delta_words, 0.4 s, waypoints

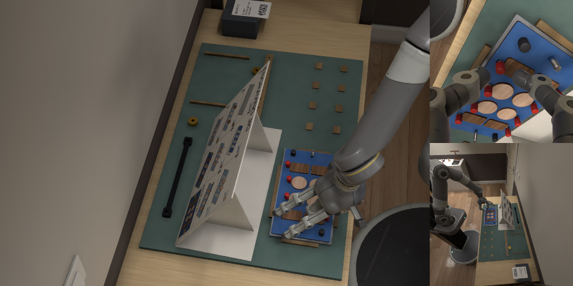R 218 1414 897, -12 98 16, -95 -6 -32, 25, tips 0 -25 176, 30 124 157, 0 23 178, -30 124 157. Base. Camera 1487, -3 78 62, 100 4 0

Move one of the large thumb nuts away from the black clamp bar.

R left 18 up 150 away 27 tipnear 6 cw 18 tipright 3 close 1t500500500i500500500m500500500r500500500 B500500500
